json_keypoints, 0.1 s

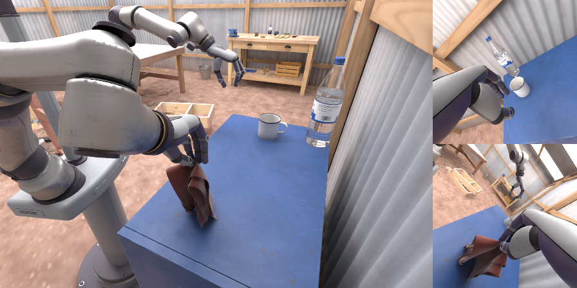R 558 -294 180, 25 23 -94, 9 96 26, 0, tips 18 50 134, 23 63 139, 5 60 137, -12 55 134. L 608 180 204, 17 -2 -98, -98 11 -17, 31, tips 17 -28 137, 25 -75 138, 5 -75 138, -14 -75 134. Camera 658 -655 463, -11 83 -54, 99 12 -2
{"right": {"points": [527.4, -322.0, 292.6, 556.6, -303.7, 177.2, 558.4, -284.5, 182.5], "thumb": [17.7, 49.6, 134.3], "index": [23.4, 62.9, 138.5], "middle": [5.5, 59.5, 137.5], "ring": [-12.1, 54.9, 133.9]}, "left": {"points": [587.0, 182.4, 322.4, 582.9, 182.9, 199.8, 632.3, 177.2, 208.5], "thumb": [16.7, -27.8, 136.6], "index": [24.6, -74.9, 137.9], "middle": [5.5, -74.8, 138.1], "ring": [-14.0, -75.3, 134.1]}}

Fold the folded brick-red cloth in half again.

{"right": {"points": [530.3, -307.8, 300.0, 559.8, -307.3, 183.3, 561.6, -287.5, 185.6], "thumb": [20.9, 74.1, 122.0], "index": [21.5, 42.3, 129.1], "middle": [5.5, 50.4, 132.6], "ring": [-12.2, 54.9, 133.9]}, "left": {"points": [587.0, 182.5, 322.3, 583.0, 182.8, 199.8, 632.3, 177.2, 208.5], "thumb": [16.8, -27.8, 136.5], "index": [25.0, -75.6, 137.7], "middle": [5.5, -75.4, 137.4], "ring": [-14.0, -75.4, 134.0]}}
